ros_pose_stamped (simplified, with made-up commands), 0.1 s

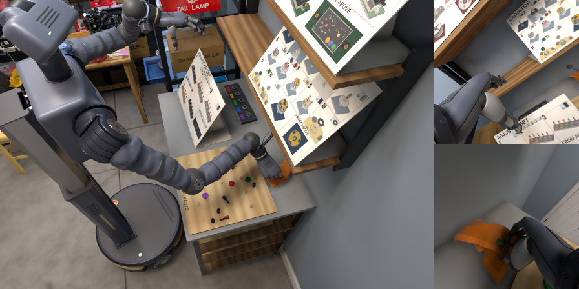R 631 -426 27, 36 -3 -93, -9 -100 0, 0, tips 18 36 106, 19 54 107, 6 44 65, -10 42 58, -22 41 53. L 511 45 491, 38 -15 -91, -85 34 -41, 96, tips 15 12 123, 21 -106 124, 4 -106 125, -13 -107 122, -28 -104 102. Base. Camera 74 -769 1082, 33 48 -81, 82 -57 -1
right_pose: {position: {x: 0.6312, y: -0.4262, z: 0.0269}, orientation: {x: 0.982, y: -0.044, z: 0.182, w: 0.008}}
right_gripper: {position: 0.0000}
right_thumb: {thumb_x: 0.0177, thumb_y: 0.0364, thumb_z: 0.1056}
right_index: {index_x: 0.0189, index_y: 0.0536, index_z: 0.1074}
right_middle: {middle_x: 0.0064, middle_y: 0.0443, middle_z: 0.0650}
right_ring: {ring_x: -0.0103, ring_y: 0.0415, ring_z: 0.0579}
right_little: {little_x: -0.0216, little_y: 0.0409, little_z: 0.0526}
left_pose: {position: {x: 0.5108, y: 0.0455, z: 0.4914}, orientation: {x: -0.548, y: 0.810, z: -0.174, w: 0.115}}
left_gripper: {position: 0.0960}
left_thumb: {thumb_x: 0.0150, thumb_y: 0.0120, thumb_z: 0.1231}
left_index: {index_x: 0.0211, index_y: -0.1057, index_z: 0.1242}
left_middle: {middle_x: 0.0040, middle_y: -0.1062, middle_z: 0.1253}
left_ring: {ring_x: -0.0125, ring_y: -0.1069, ring_z: 0.1215}
left_little: {little_x: -0.0281, little_y: -0.1044, little_z: 0.1022}
base: {forward: 0.0000, left: 0.0000, turn_left: 0.000}

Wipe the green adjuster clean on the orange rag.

right_pose: {position: {x: 0.6307, y: -0.4271, z: 0.0157}, orientation: {x: 0.982, y: -0.044, z: 0.183, w: 0.008}}
right_gripper: {position: 0.0005}
right_thumb: {thumb_x: 0.0184, thumb_y: 0.0401, thumb_z: 0.1038}
right_index: {index_x: 0.0192, index_y: 0.0508, index_z: 0.1059}
right_middle: {middle_x: 0.0063, middle_y: 0.0438, middle_z: 0.0654}
right_ring: {ring_x: -0.0105, ring_y: 0.0417, ring_z: 0.0576}
right_little: {little_x: -0.0212, little_y: 0.0409, little_z: 0.0526}
left_pose: {position: {x: 0.5107, y: 0.0453, z: 0.4915}, orientation: {x: -0.548, y: 0.810, z: -0.173, w: 0.115}}
